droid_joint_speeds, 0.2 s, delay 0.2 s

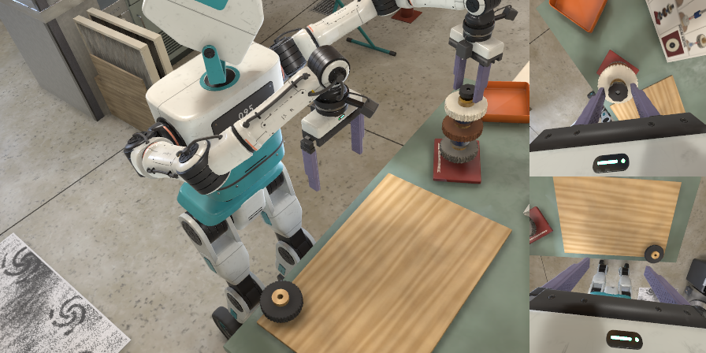R joints 115 4 -74 66 108 -115 70, 440 5 357, 0 0 -100, 0 -100 0, 128. L joints 128 61 -114 72 104 -105 84, 473 476 271, 0 0 -100, 96 -26 0, 60. Torso joints 383. Camera 982 -548 1166, -57 39 -72, 68 72 -15

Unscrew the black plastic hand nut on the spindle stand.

[0.02, -0.02, 0.00, -0.04, 0.00, -0.02, -0.01, 0.00, -0.02, -0.02, 0.03, -0.05, 0.00, -0.02, -1.92, 0.53, -0.009]
